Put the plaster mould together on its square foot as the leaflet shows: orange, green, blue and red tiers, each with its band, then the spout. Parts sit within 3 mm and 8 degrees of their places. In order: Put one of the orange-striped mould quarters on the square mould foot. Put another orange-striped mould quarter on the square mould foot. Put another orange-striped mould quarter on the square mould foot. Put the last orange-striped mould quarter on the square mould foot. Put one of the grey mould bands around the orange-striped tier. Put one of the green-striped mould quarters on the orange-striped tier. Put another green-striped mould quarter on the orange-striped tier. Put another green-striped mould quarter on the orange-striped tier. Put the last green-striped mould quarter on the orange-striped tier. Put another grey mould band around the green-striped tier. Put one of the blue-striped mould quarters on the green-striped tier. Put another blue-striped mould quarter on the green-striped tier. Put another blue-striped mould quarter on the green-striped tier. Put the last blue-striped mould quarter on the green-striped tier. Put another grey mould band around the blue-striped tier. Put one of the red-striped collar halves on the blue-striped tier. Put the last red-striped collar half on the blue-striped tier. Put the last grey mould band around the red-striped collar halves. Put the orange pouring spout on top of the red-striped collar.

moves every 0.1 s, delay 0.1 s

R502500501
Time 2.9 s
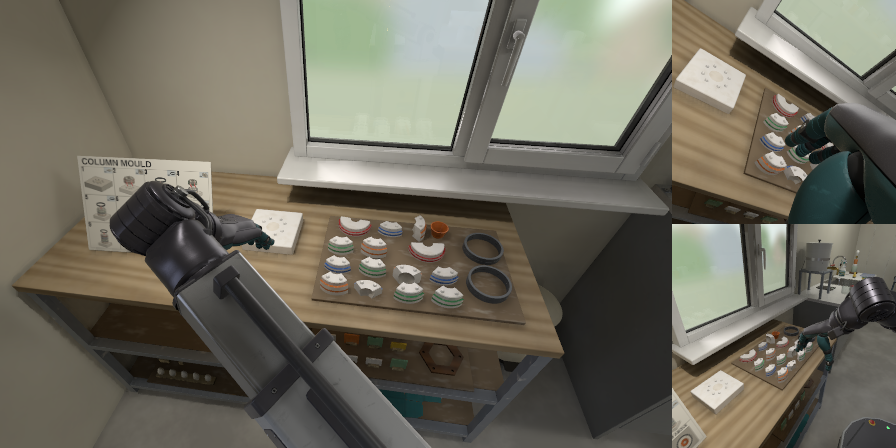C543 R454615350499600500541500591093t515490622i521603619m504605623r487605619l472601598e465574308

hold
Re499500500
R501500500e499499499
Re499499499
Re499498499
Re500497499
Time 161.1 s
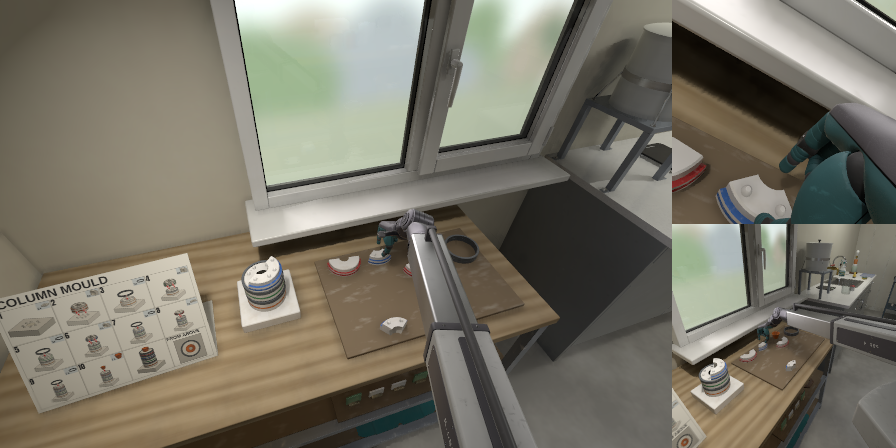C543 R542703441483598497480500598022t515519622i515576623m506536586r492531578l482532570e559650391

hold
hold
R500499500
hold
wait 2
R500509499
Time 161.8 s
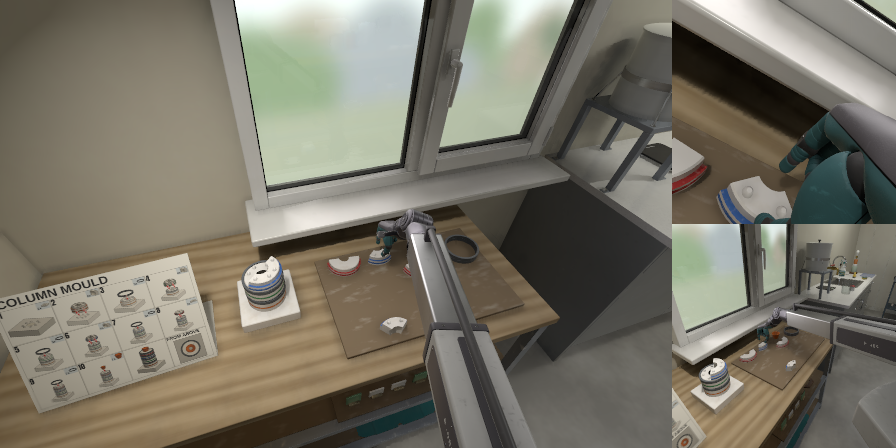C543 R541703441483599497480500598022t515519622i515576623m506536586r492531578l482532570e558650391

R500518498
R500518499500499500500
R501513500
R501507500
hold
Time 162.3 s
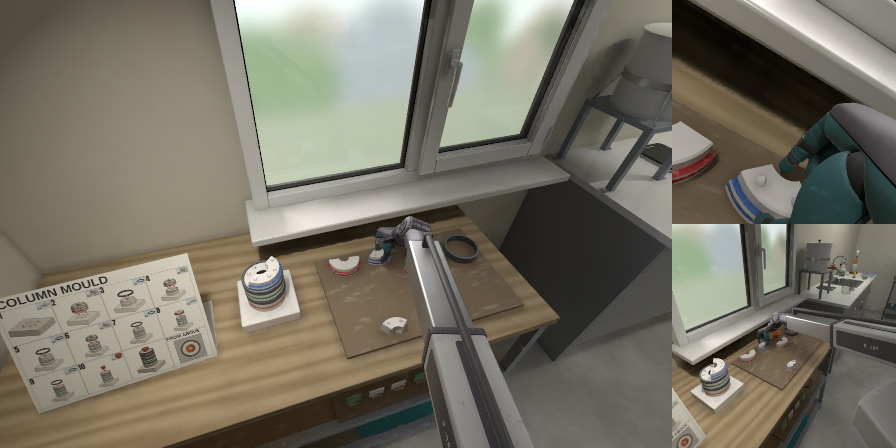C543 R541710441483599497479500598022t515519622i515576623m506536586r492531578l482532570e558656391

hold
Rt500504500i500496500
Rt500505500i500494500
Rt500505500i500494500
Rt500505500i500494500
Rt500504500i501493500
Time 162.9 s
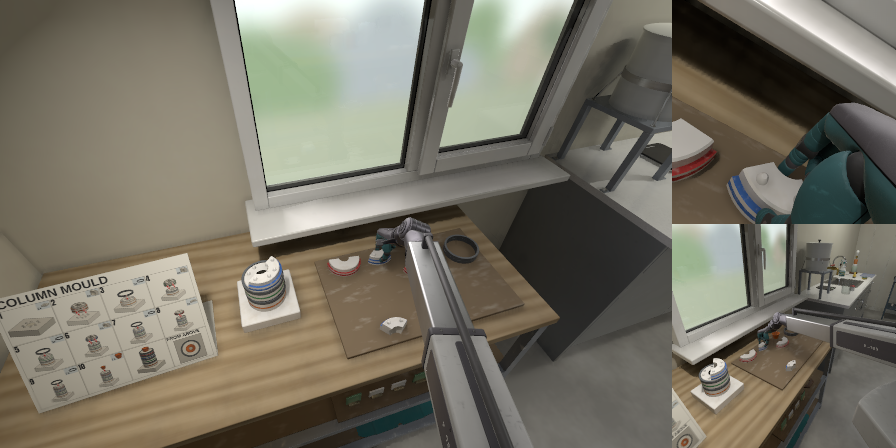C543 R541710441483599497479500598015t515524622i515571623m506536587r492531578l482532570e558656391

Rt500505500i501494499
Rt500502499i500497500
Rt501507498i501494499m500500498r500499498l500500499
Rt501512496i501489498m500498496r500499496l501499496
Rt501513496i502487498m500498496l502499496
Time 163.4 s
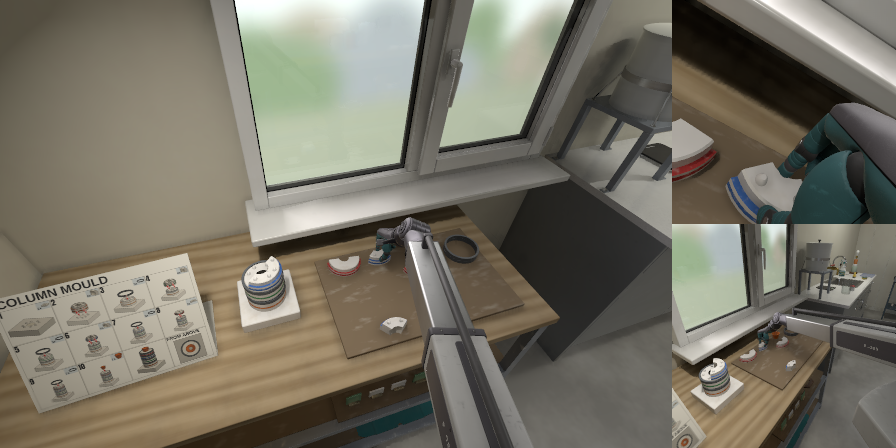C543 R541710441483599497479500598011t515526622i515567623m506536586r492531578l482532570e558656391

Rm500498496r500499496l502499496
Rm500498496r500499496l502500496
R501499500i501490498m500499496r500499496l501499496
R501497500m500499496r500499496l501499496
R501490500m501499496r500499496l500499496
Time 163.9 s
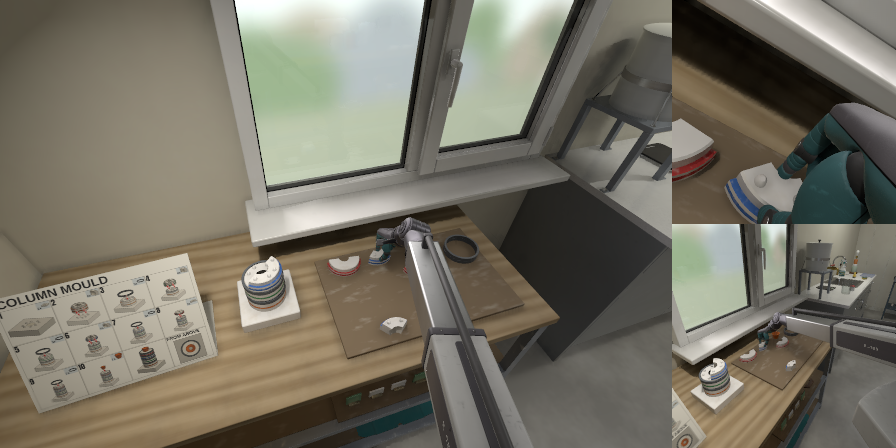C543 R541710441483599497479500598008t515526622i516564623m506533580r492530573l484531563e558656391

R501479500m501499496r500499496
R501474500t502513496m500499496r500499496
R501474500m500499496r500499496l500501499
R501481500
Rm500500497r500500497l500501499
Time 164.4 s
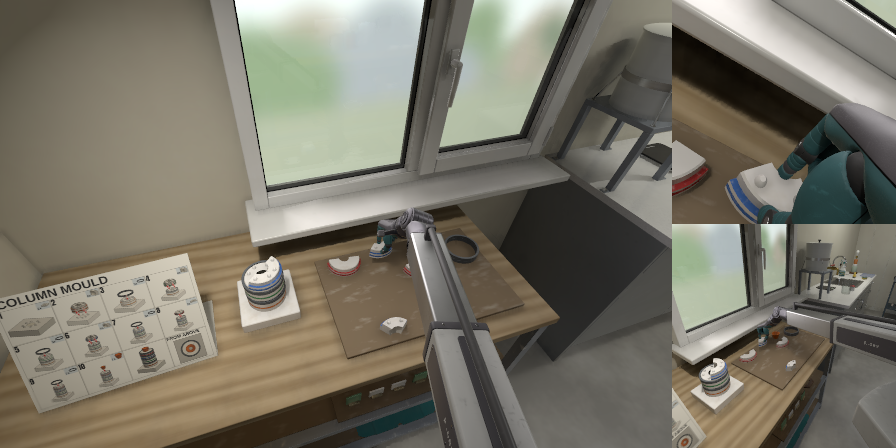C543 R541699441483599497479500598007t515526622i515564623m507532573r492528567l483530558e558646391

R501498500
hold
Rm500501498r500501498l501500500
R496496498500504500500
R487491494500511500500
R479486489499516500500
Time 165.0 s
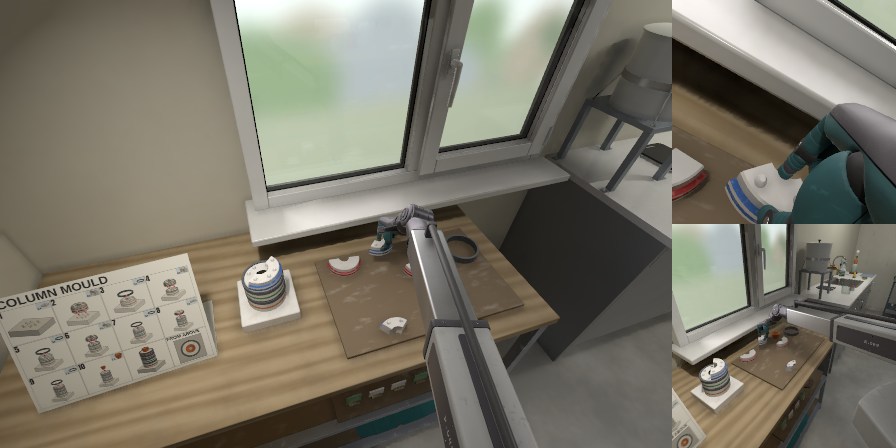C543 R540697441483599497482500598008t515526622i515564623m507533570r492528565l483531557e557645390

R473483486499518500500
R469480485500518499500
R464477484500518499500
R460476482499517500500
R459475481499517500500
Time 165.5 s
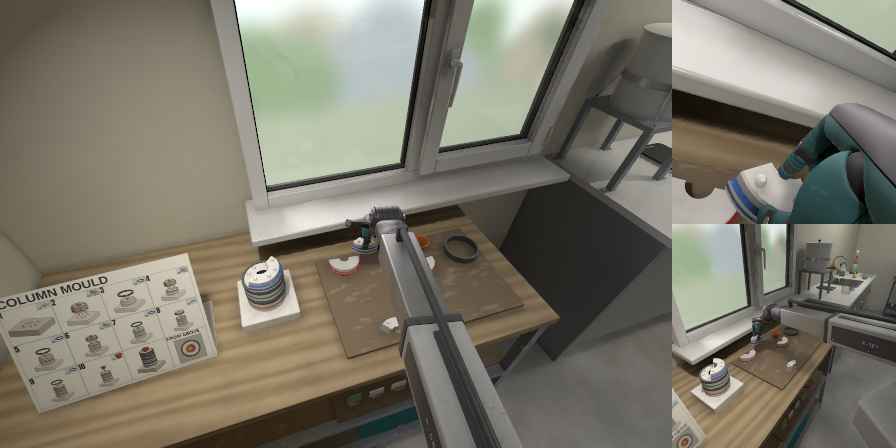C543 R524688433483599502515501599008t515526622i515564623m507533570r492529565l483531557e535636379

R459475481499516500500
R458476481499516500500
R458477481499516500500
R457478481499515500500t503513496i501491498r499500498
R456478481499515500500
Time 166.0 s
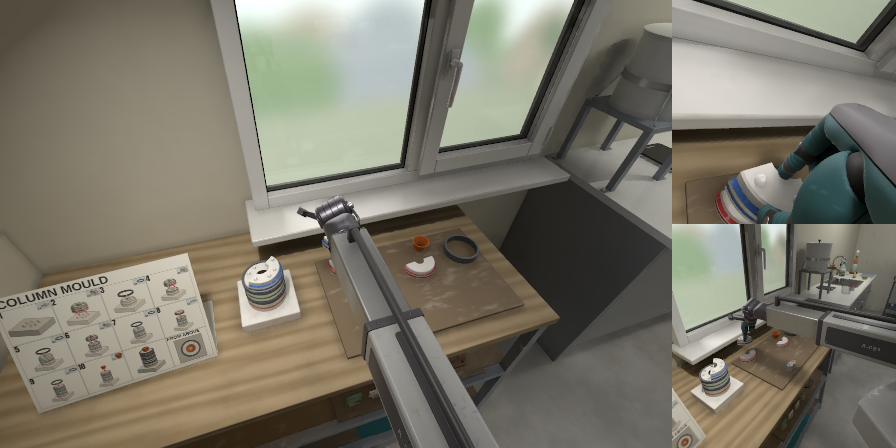C543 R500674423484599506545502589008t515526622i515564623m507533570r492529565l483531557e508625369

R456480481499515500500
R456481481499516501500
R455483480499516501500
R455485480499516500500
R456489480499517500500
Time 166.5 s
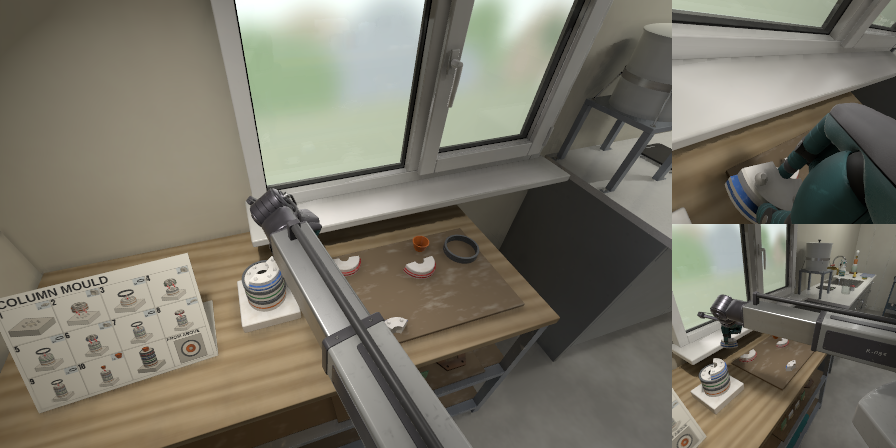C543 R473663411486599510572503570007t516527622i515565623m507533570r492528565l483531557e473614361

R457494481499518501500
R458498482499518501500
R462503484498517501500
R467509486498517501500
R473514489499517501500
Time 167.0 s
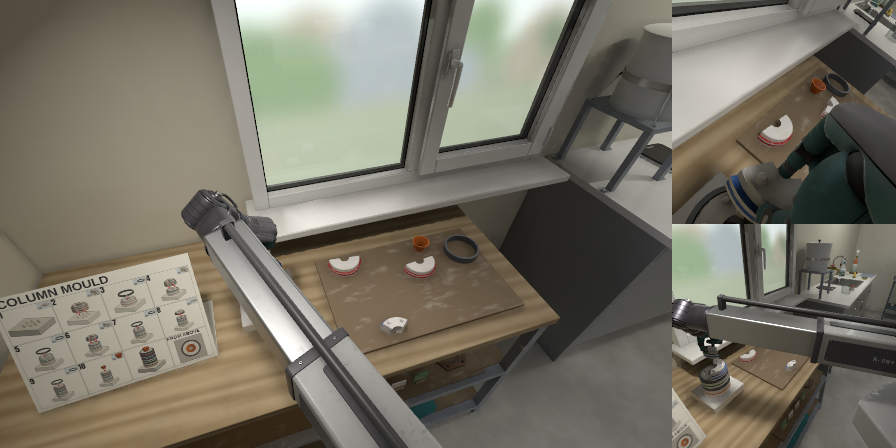C543 R452661401489598514589504545007t516527622i515565623m507533570r492528565l483531557e451612359

R480517492499515501500
R488514495499510501500
R496506498
R501501500499501500500
hold
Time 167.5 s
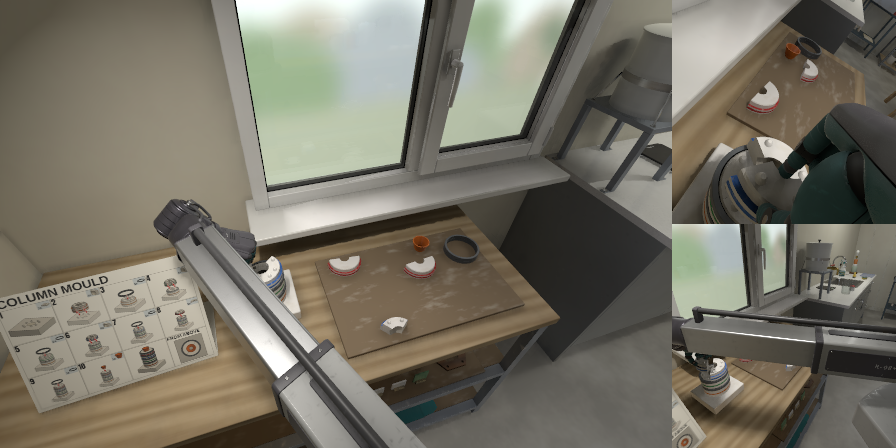C543 R442668397491598515597505523007t516527622i515565623m507533570r492528565l483531557e438618361

hold
hold
Rt500512497i501490498
R502499501
hold
hold
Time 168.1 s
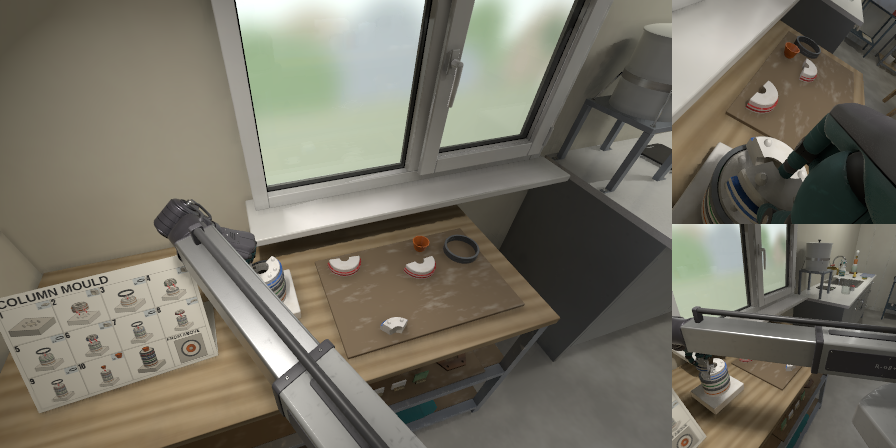C543 R442668397492599515597505523007t515527622i515565623m507533570r492528565l483531557e438618361

hold
R500508501500498500500
R499518502500497500500
R501521501
R503519500
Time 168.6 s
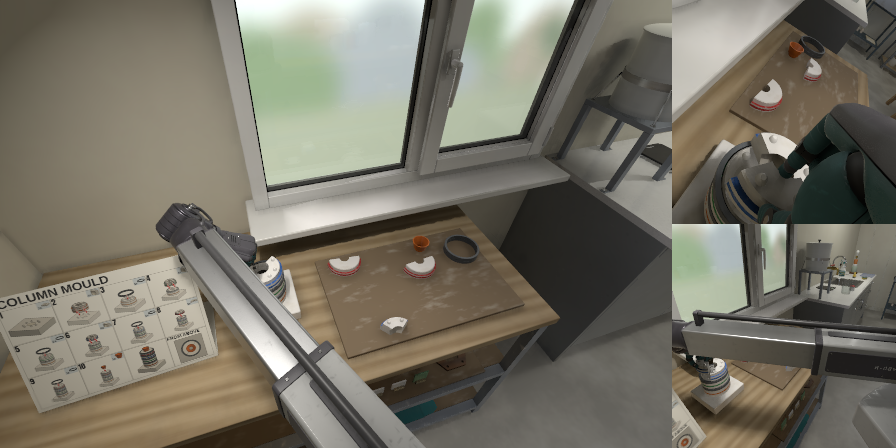C543 R442672398492599514597505525007t515527622i515565623m507533570r492528565l483531557e438621361

R503515499
R502509500
R501506500
R501505500t501509498i501492499
R501503501t500503499i500497499r500500499
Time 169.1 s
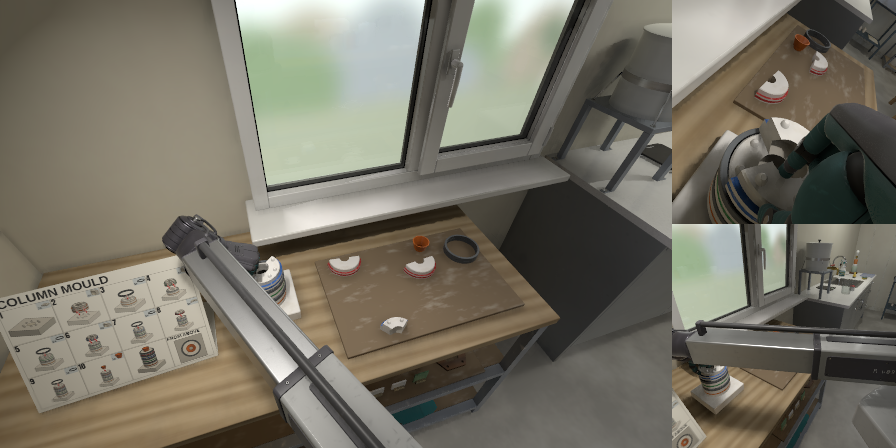C543 R442679397491599514597505526007t515527622i515565623m507533570r492528565l483531557e438628361

Rt500499500i500501500r500500501l500500501
Rr499500500l499500500
Ri500501500r500500499l501500500
Rt500499500i500501500r500500499l501500500
R502499500t500497500i500503500l501500500
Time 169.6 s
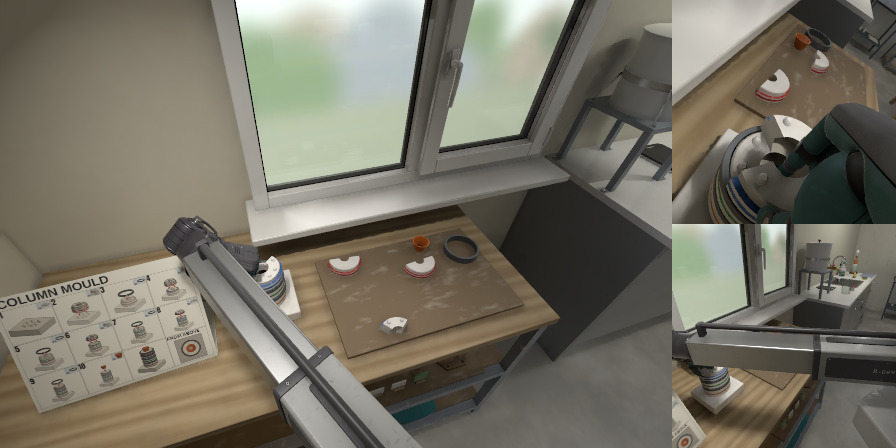C543 R442680397491599514597505526010t515525622i515567623m507533570r492528565l483531557e438629361

Rt500493500i500508500m500500504r500500503l500500504
Rt500495500m500501505l500500508
Rm499502511r499502508l500500506
Rm500501506r499502507l500501508
Rm500500507r500501505l500501506
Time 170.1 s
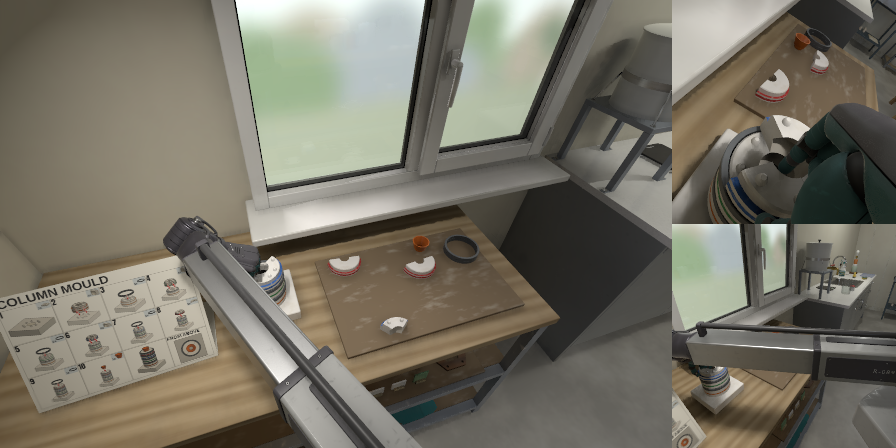C543 R442680397491599514597505526020t515520622i515575623m507533576r492529570l483530562e439629361

Rm500501506r500501503l500501505
Rr500501503l500501504
hold
Rm500501502
Rm500501502l500501502
R501498501m500501502
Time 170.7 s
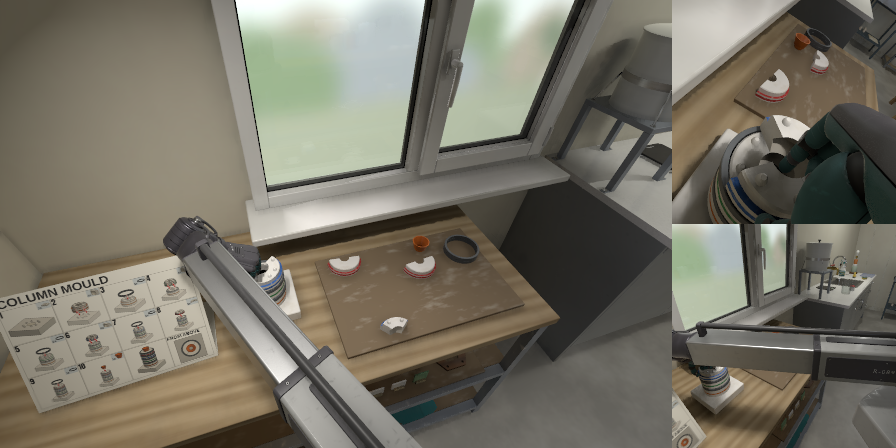C543 R442680397491599514597505526021t515519622i515575623m507535585r491531578l482532570e439629361

R501487501
R503476500500499500500
R510473500501493500500
R518477500501486500500
R525483500501483501500
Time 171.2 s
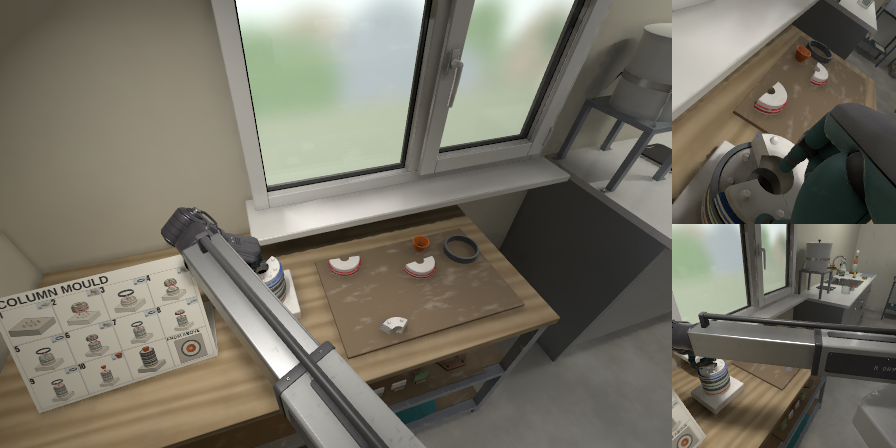C543 R445671397490598514594504533022t515519622i515575623m507536587r491531578l482532570e441622359

R530488500501482502500
R535494499502483501500
R539499499502483501500
R543504498501483502500
R547507497501483502500
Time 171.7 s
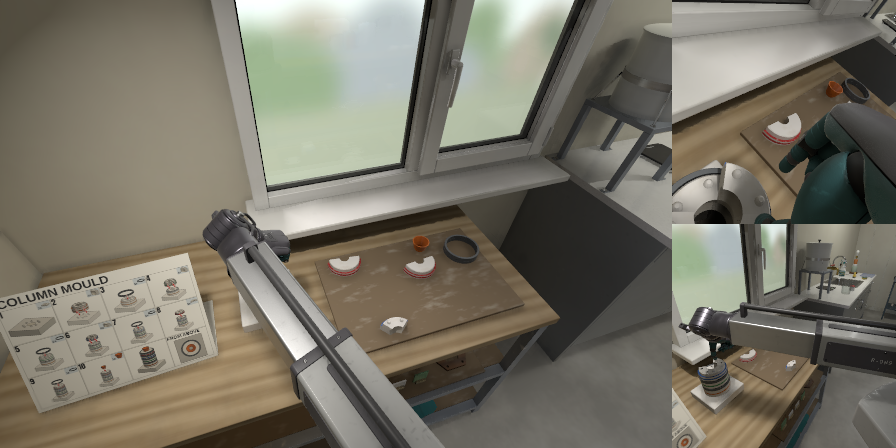C543 R463667397484598512578505563022t515519622i515575623m507536587r491531578l482532570e464617351

R550510496501483501500
R551513495501484501500
R551515494501484502500
R549515494501485502500
R549517493501486501500
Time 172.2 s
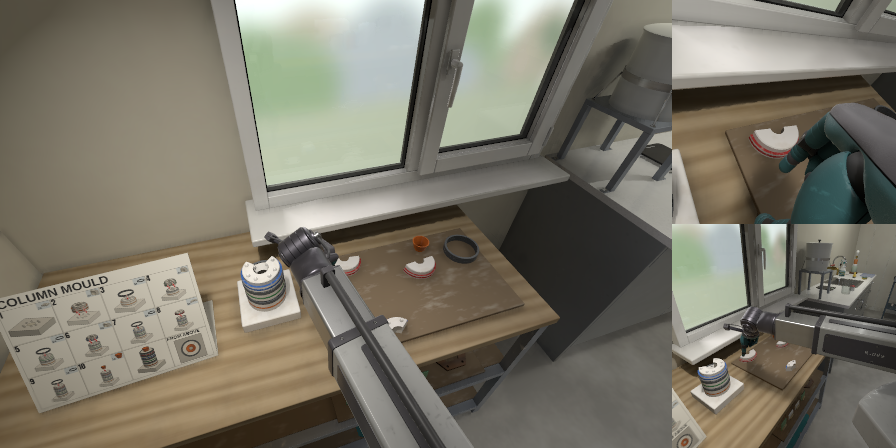C543 R489674394477597508553506584022t515519622i515575623m507536587r491531578l482532570e498623342

R549519491500486501500
R548519490500485501500
R548520490500485502500
R548521488500485502500
R546521488500485501500
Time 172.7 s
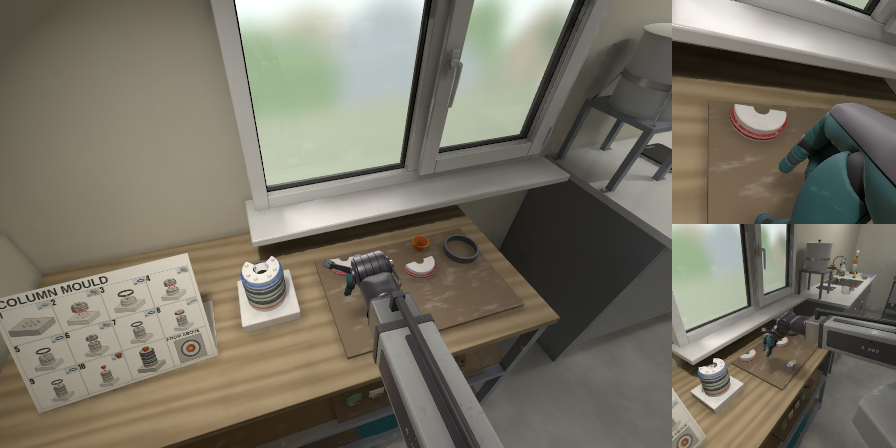C543 R518686387472596501524506597022t515519622i515575623m507536587r491531578l482532570e534634334

R544523487500484501500
R543524486500483502500
R539523486499483502500
R534522488499483501500
R527519490499484501500
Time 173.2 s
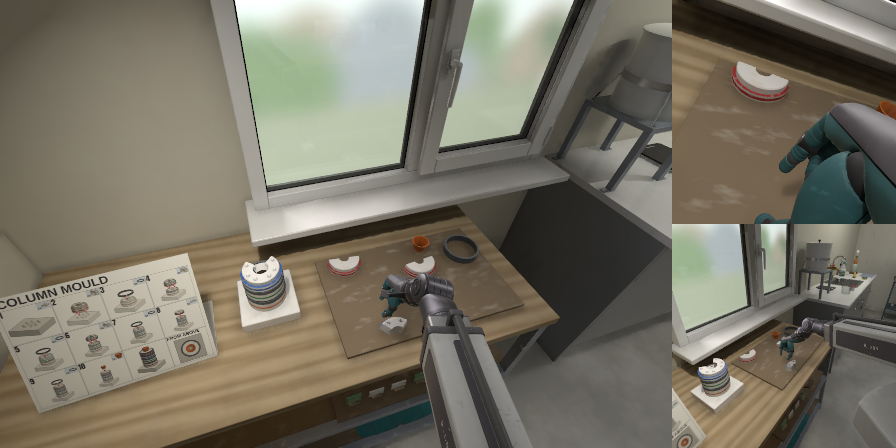C543 R540698379471595492493506600022t515519622i515575623m507536587r491531578l482532570e559645331

R521515492500486501500
R512509496500491501500
hold
hold
hold
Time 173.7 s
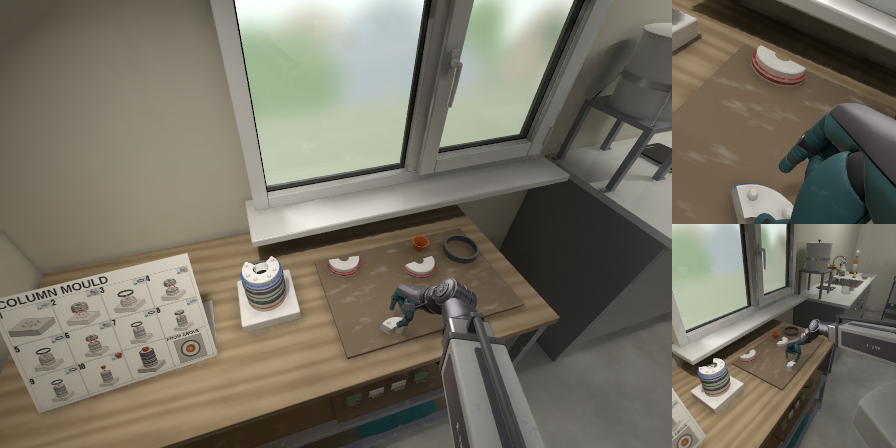C543 R545703377471595488479506598022t515519622i515575623m507536587r491531578l482532570e566648332

R501500500
hold
R501501499
hold
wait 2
R502509500499501500500
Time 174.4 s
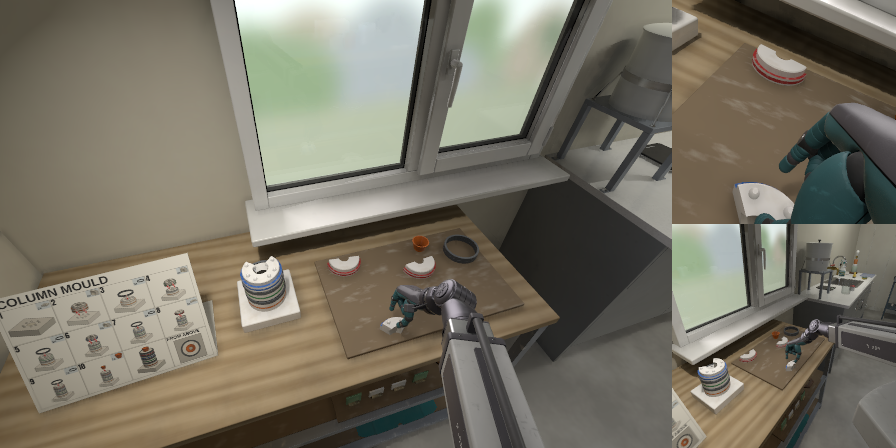C543 R545703377471595488479506598022t515519622i515575623m507536587r491531578l482532570e566649332

R502517500
R502517501
R502513501
R501507500
hold
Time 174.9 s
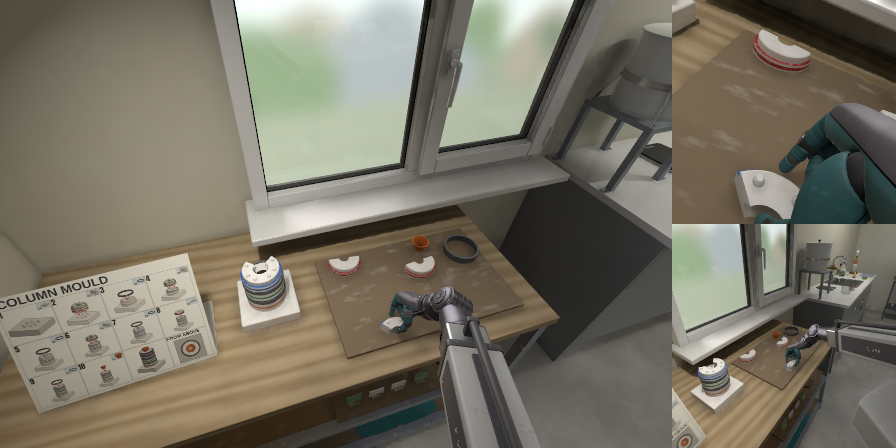C543 R545710377471595487480507598022t515519622i515575623m507536587r491531578l482532570e566654333

hold
Rt500503500i500498500
Rt500505500i500496500
hold
Rt500504500i500496500
Rt500504500i500496500
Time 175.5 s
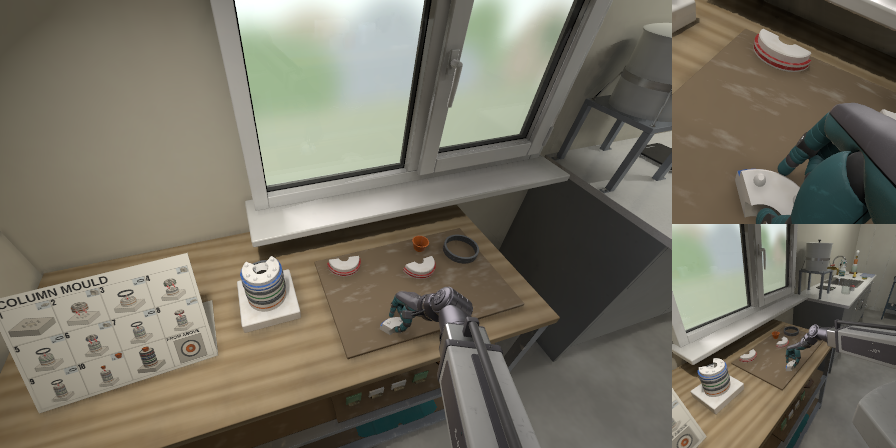C543 R545710377471595487480507598015t515524622i515571623m507536587r491531578l482532570e566654333

Rt500504500i500496500
Rt500504500i500496500
Rt500501500i499500500
Rt501504499i501495500m500500499r500500499l501500500
Rt501508497i501490498m500499497r500499496l501499497
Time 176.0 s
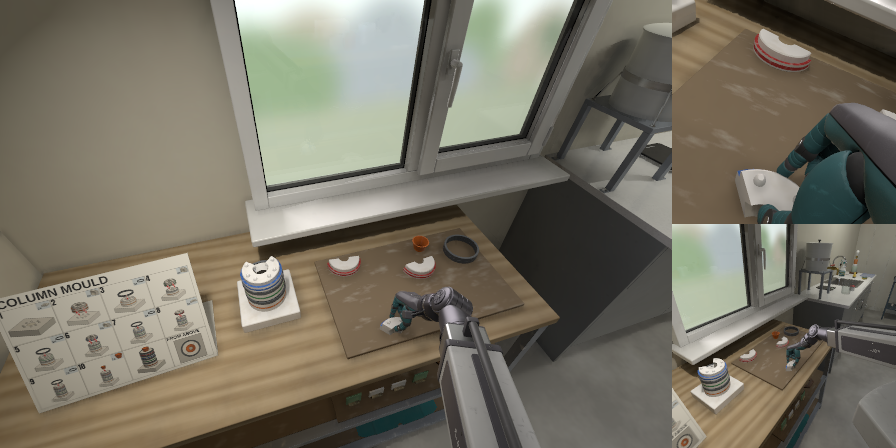C543 R545710377471595487480507598011t515527622i515569623m507536587r491531578l482532570e566654333

R501499500t501512496i502487497m500498496l501499496
R501497500m500498496r500499496l502499496
R501490501t501512497i502488498m500498496r500499496l502499496
R501480501m500498496r500499496l501500496
R501474500m500499496r500499496l501499496
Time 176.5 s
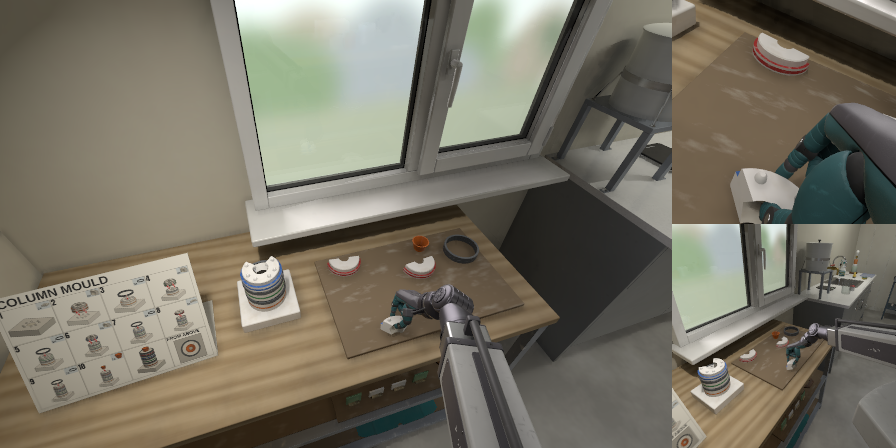C543 R545707377471595487480507598005t515529621i516565622m507533581r492530574l484531564e566653333

R502475500m500499496r500499496l501499496
R502482500m500499496r500499496l501500496
R501492500500500500500m500499496r500499496
Rm500499496r500499496
Rm500500496r500500496l500501499
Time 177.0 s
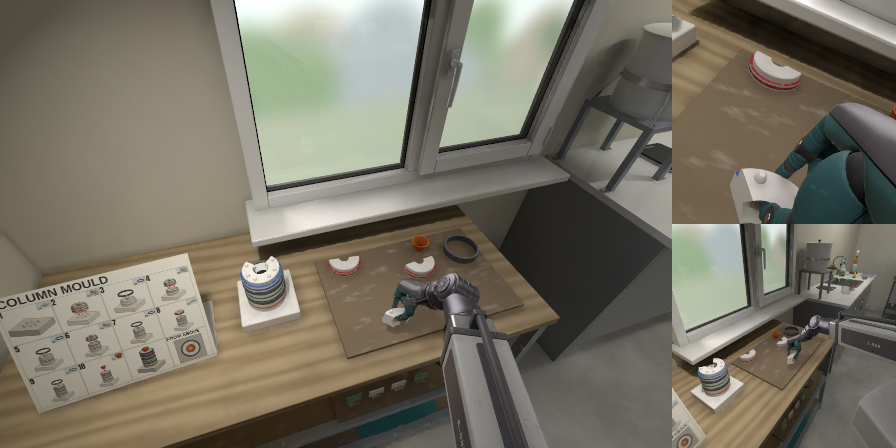C543 R545698377471595487480507598004t515529621i516565623m507532574r492528568l484531558e566644332

hold
R495494503501500500500
R485483506502499500500m500501498r500500497
R474475509503498501500
R464471513503498501500
R459471515503498501500
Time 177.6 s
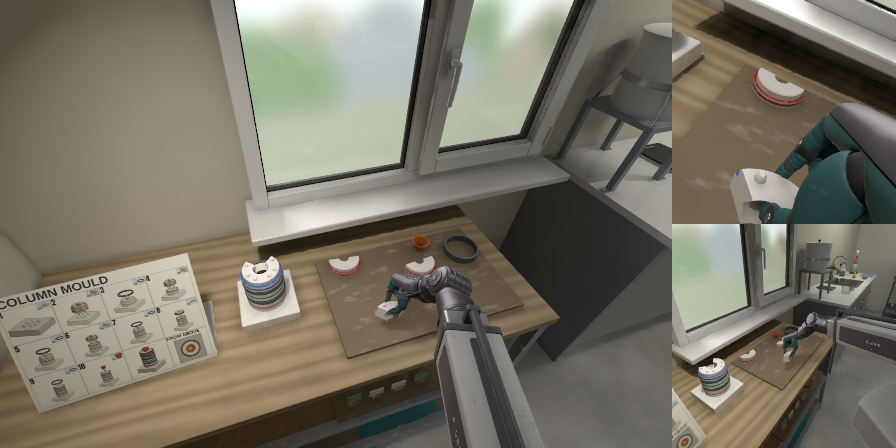C543 R538691379471595490479504598005t515529621i516565623m507533571r492528565l484531557e561639333

R456472516504498501500
R456474516504498501500
R455477516503498501500
R454479516503499501500
R453480517503499501500
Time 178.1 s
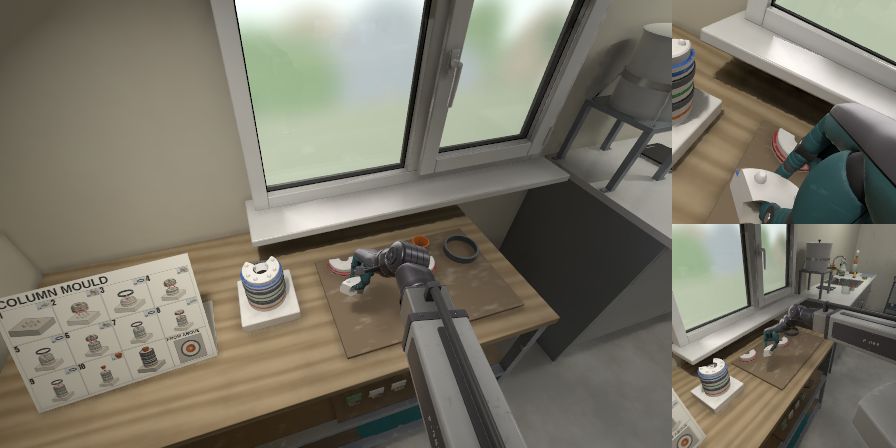C543 R511675389471596494475498597005t515529621i516565623m507533570r492528565l483531557e537627341

R453481517503498502500
R453483517503498502500
R452485518503498501500
R451487518504498501500
R451490518504499502500
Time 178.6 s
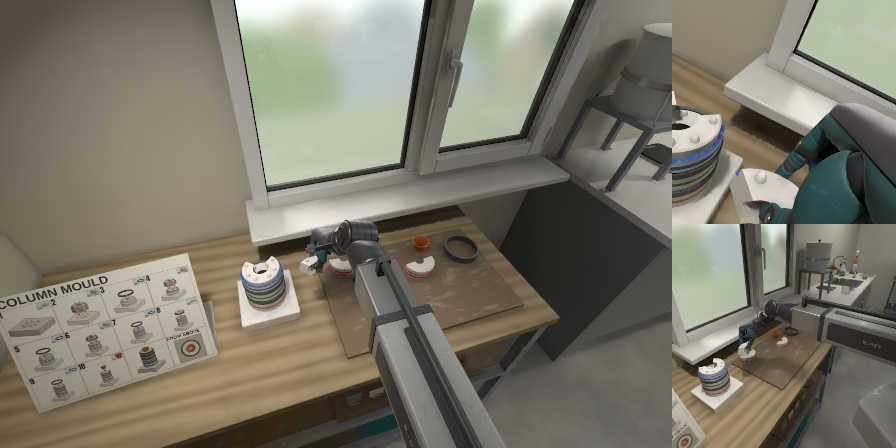C543 R483666399471596499472493596005t515529621i516565623m507533570r492528565l483531557e515621350

R451493518503499502500
R451498518504498501500
R450504518505497501500
R457511515504498502500
R469515512504498502500
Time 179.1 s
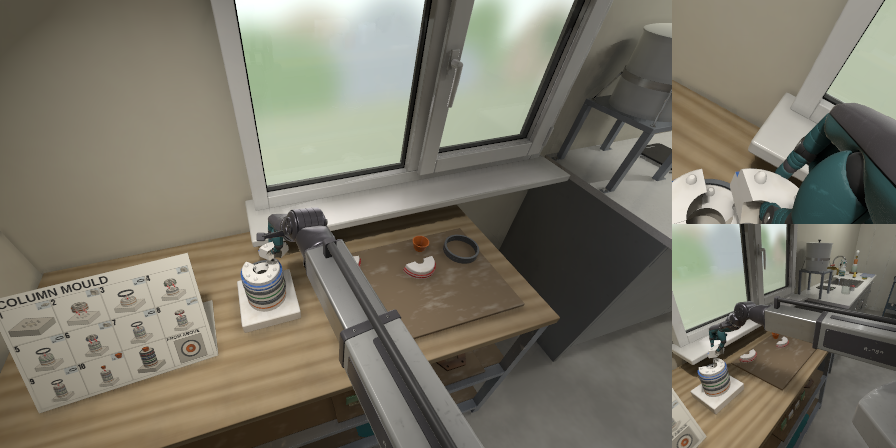C543 R455665408469595504468486594005t515529621i516565623m507533570r492528565l483531557e492623359

R483513507
R494507503
hold
hold
hold
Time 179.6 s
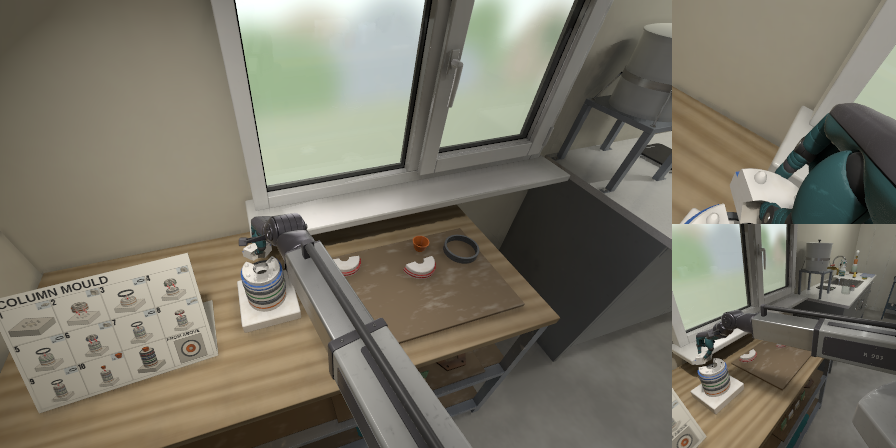C543 R448669411468595506467483593005t515529621i516565623m507533570r492528565l483531557e488627361

hold
R502499501
hold
R502499501
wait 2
R501508499501500500500
R501516497
R501519496
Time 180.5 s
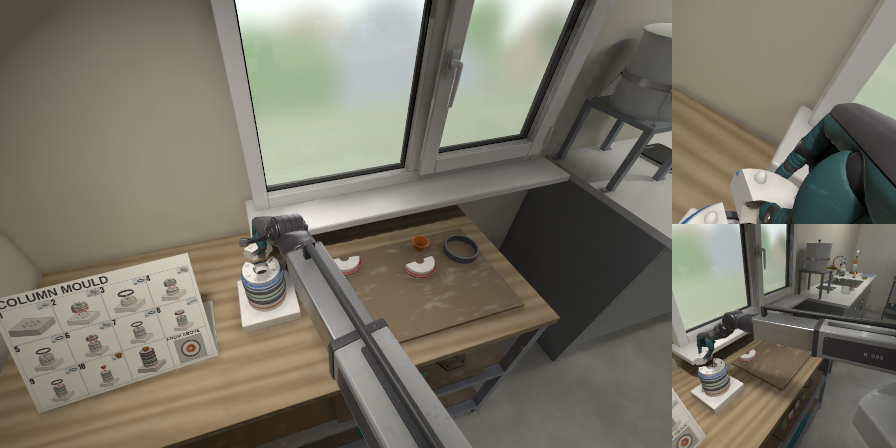C543 R448671411468595507467482593005t515529621i516565623m507533570r492528565l483531557e489628360

R502518497
R502513498
R502508499
R502506500
R502505501t502507498i501492499l501500500
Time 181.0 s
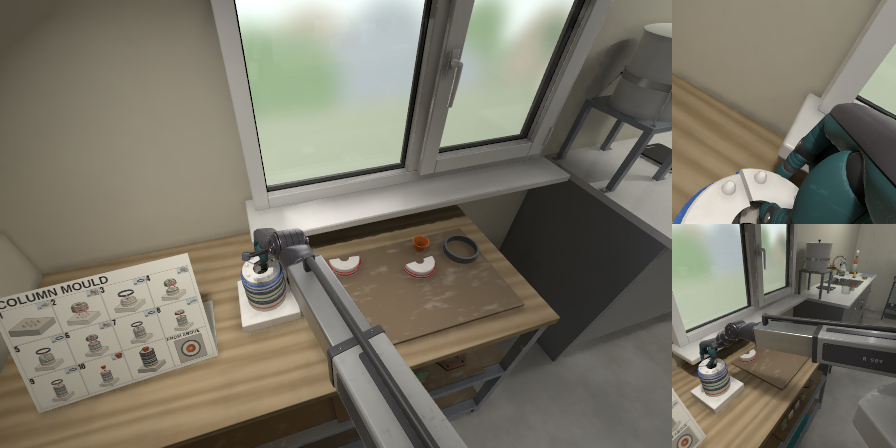C543 R448680409468594507467482593005t515529621i516565623m507533570r492528565l483531557e489636359

R501503501t500502500i500497500r500500499l500499500
Rt500499500i500501500r500500501l500500501
Rr500500501l500500501
Rt500499500i500502500r500500499
Rr500500499
Rt500497500i500503500
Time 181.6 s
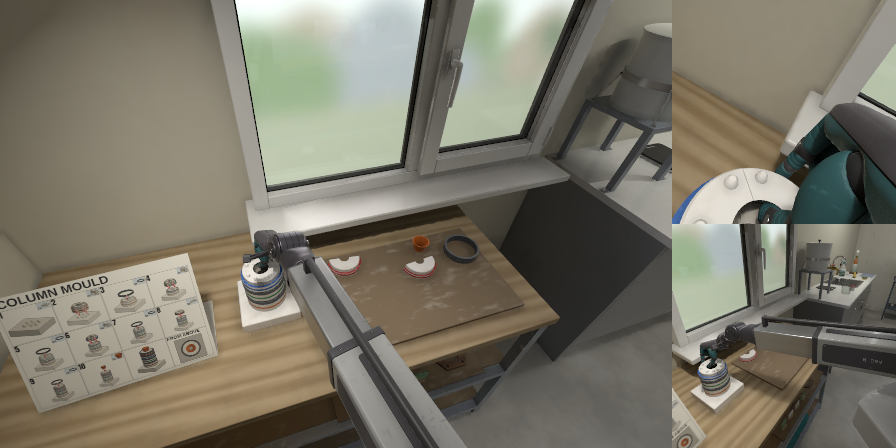C543 R448681409468594507467482593008t515527622i516567623m507533570r492528566l483531557e489637359

Rt500493500i500507500m500500504r500500503l500500503
Rt500493500i500507500m500501505r499501505l499500505
Ri499506500m500502511r499501505l499501510
Rm500501506l499501506
Rr500501503
Rt500499500m499501503r500501503l500501502
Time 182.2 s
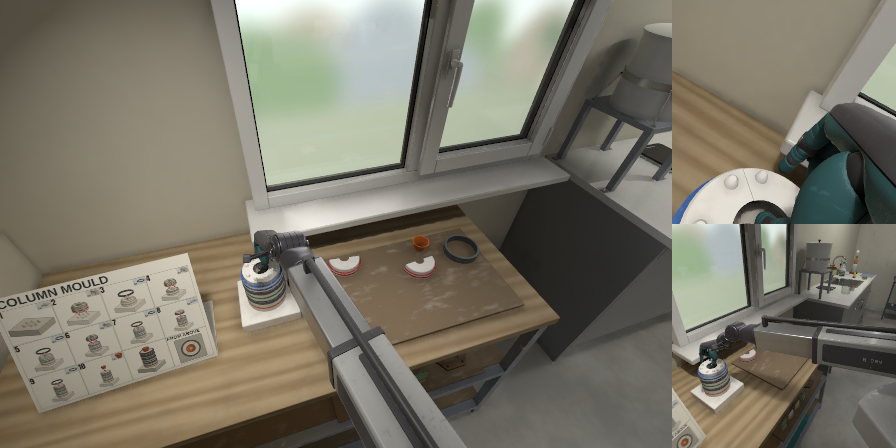C543 R448681409468594507467482593019t515520622i515575623m507534580r491529572l482531565e489637359

Rr500501503l500501503
Rr500501503
Rm500501503r500501503
Rm500501503l500500502
Rm500501503l501500503
Rm500501503
R502497500
R502486501l500500501
R504475501
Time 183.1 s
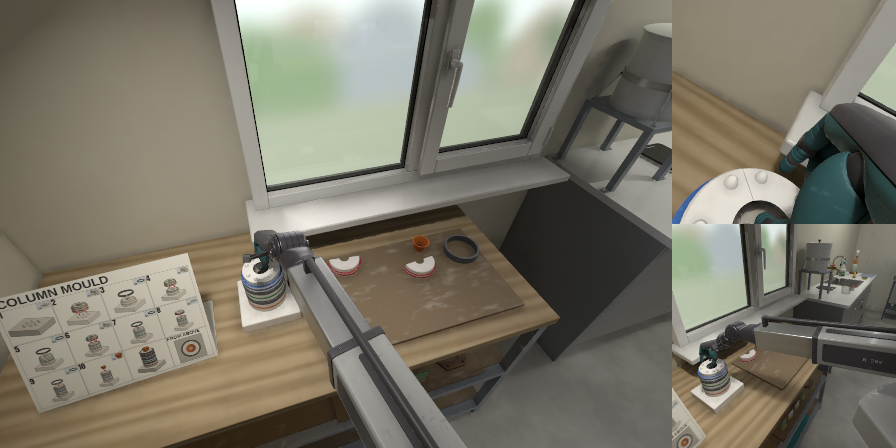C543 R448680409468594507467482593021t515520622i515576623m506536587r492531578l482532570e489636359

R515473502500503499500
R528478503499505497500
R540485505499506496500
R548493506499507496500
R552498506499507496500
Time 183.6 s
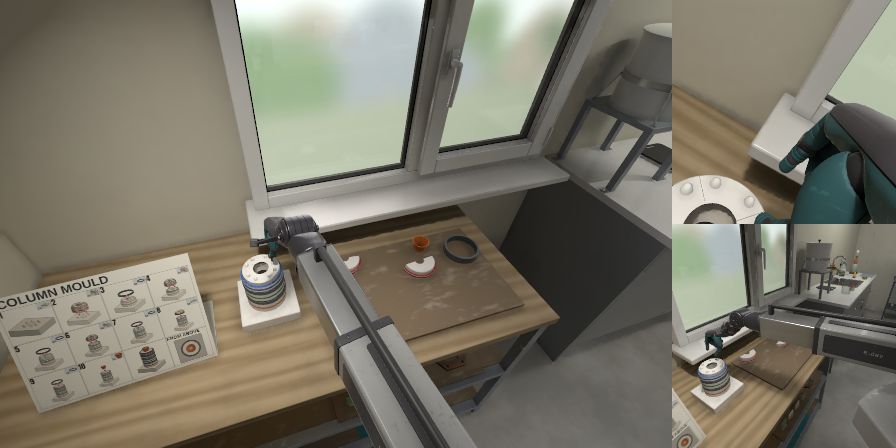C543 R459669411472596508472484595022t515520622i515576623m506536587r492531578l482532570e496626358

R553501507499506496500
R553503507498505496500
R552505506498505497500
R551507506499505497500
R551507506499505497500
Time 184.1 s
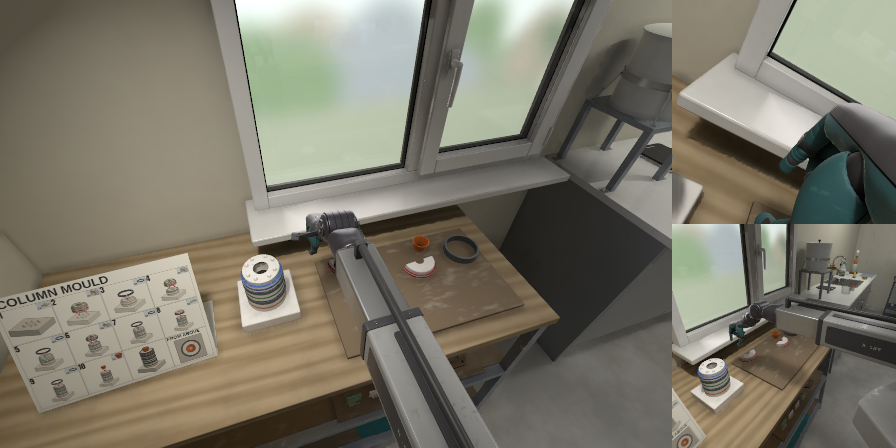C543 R488670414479597509482488598022t515520622i515576623m506536587r492531578l482532570e515625359

R552508507499505497500
R552509507499505497500
R551509506499504496500
R550510506499504497500
R551511506499504497500
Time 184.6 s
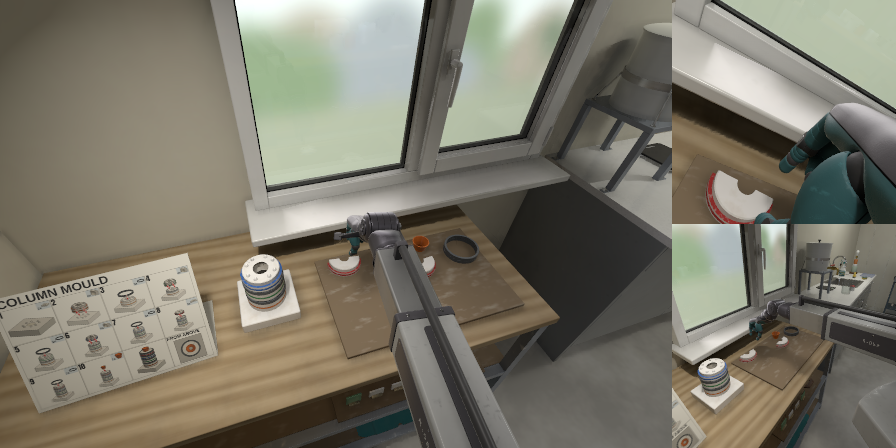C543 R517674417485599508490490599022t515520622i515576623m506536587r492531578l482532570e535627361

R551511506498504497500
R551510506498504497500
R550511506499504497500
R550512506499505497500
R551512506499505497500
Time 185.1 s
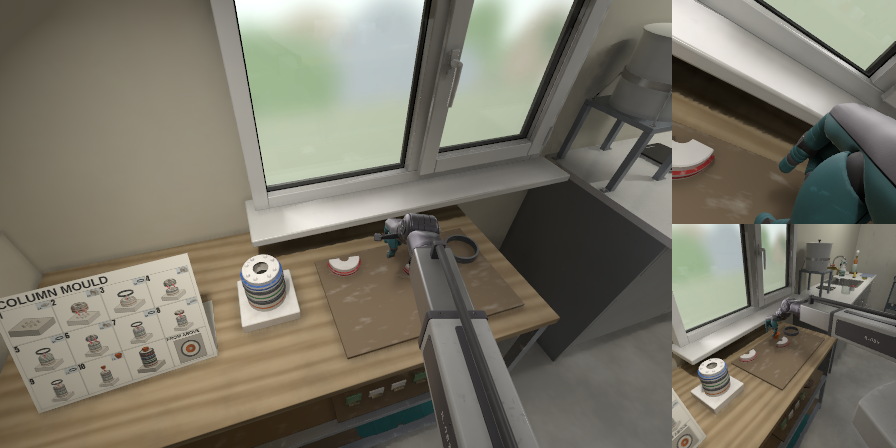C543 R547681421491599507498493600022t515520622i515576623m506536587r492531578l482532570e558633365

R551512506498504497500
R550512506498504497500
R550513506499504497500
R550513506499505497500
R551514506498505497500
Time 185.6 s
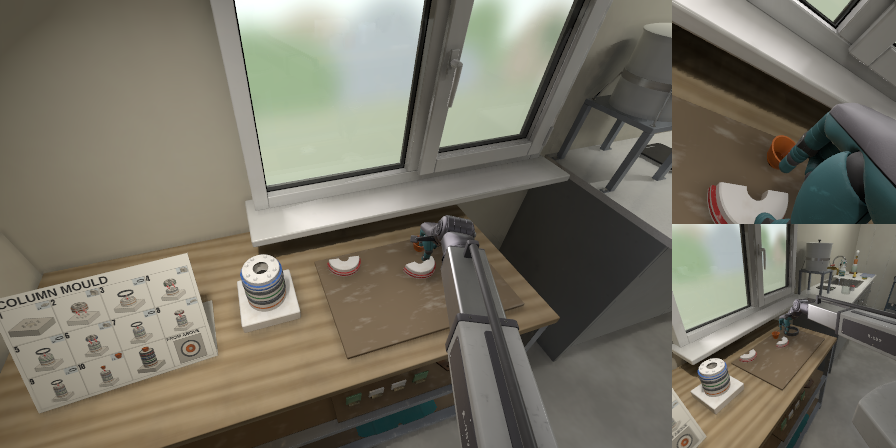C543 R573688424496600505505496600022t515520622i515576623m506536587r492531578l482532570e574637369

R550514506498505497500
R550513506498505497500
R550513506498505497500
R550515506498506496500
R548514506497506496500
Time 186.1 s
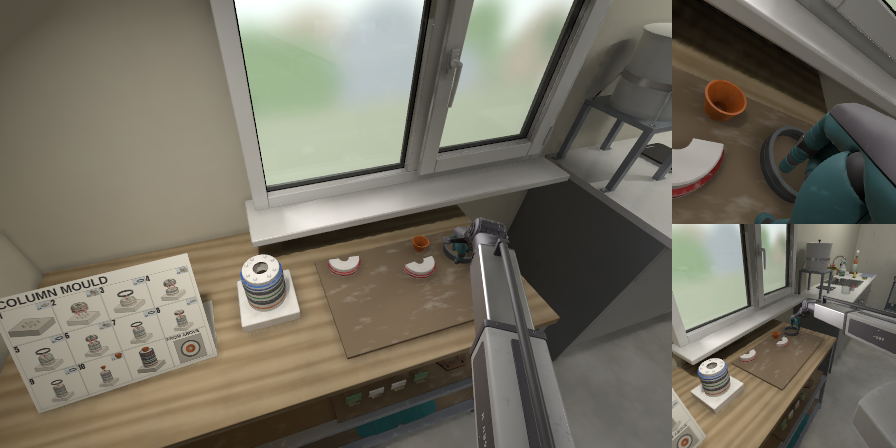C543 R601696427501600501515499599022t515520622i515576623m506536587r492531578l482532570e593642374

R539511505497506497500
R529508504498505497500
R516504502499503498500
hold
R500500500
